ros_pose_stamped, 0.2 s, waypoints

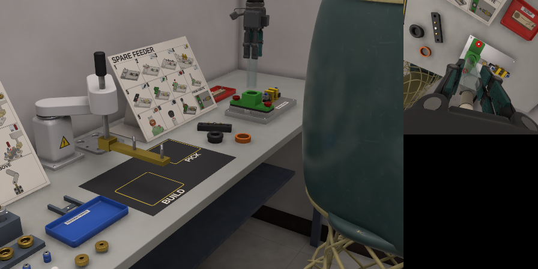R 588 -492 1091, 0 1 -100, 15 -99 -1, 35. Base. Camera -132 960 1449, 50 -78 -38, -84 -54 0
pose: {position: {x: 0.5877, y: -0.4915, z: 1.0912}, orientation: {x: -0.997, y: -0.077, z: -0.003, w: 0.003}}
gripper: {position: 0.0352}
base: {forward: 0.0000, left: 0.0000, turn_left: 0.000}

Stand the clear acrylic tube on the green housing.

pose: {position: {x: 0.5851, y: -0.4950, z: 1.0768}, orientation: {x: -0.997, y: -0.077, z: 0.000, w: 0.000}}
gripper: {position: 0.0253}
base: {forward: -0.0001, left: 0.0001, turn_left: 0.000}
